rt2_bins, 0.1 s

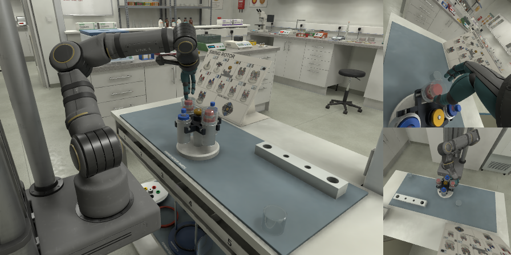R 407 122 198, 0 0 -100, 71 70 0, 49, tips 12 8 105, 18 70 106, 3 71 106. Base. Camera -66 -589 462, 51 75 -42, 83 -56 1

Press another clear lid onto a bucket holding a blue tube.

0 136 135 130 128 128 117 48 128 127 128 128 129 128 128 129 128 128 128 128
